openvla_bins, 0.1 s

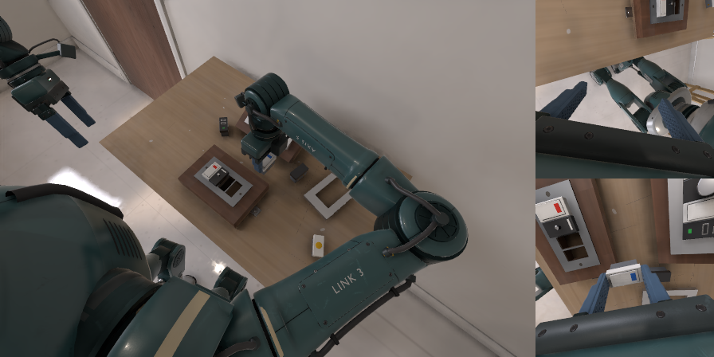R -4 -47 613, -1 44 90, 63 -70 35, 49. L -404 -107 551, 36 68 64, 40 51 -76, 110. Base. Camera 647, 2 -44 -90

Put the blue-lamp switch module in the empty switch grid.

113 132 126 128 128 128 91 128 128 128 128 128 128 255 128 128 128
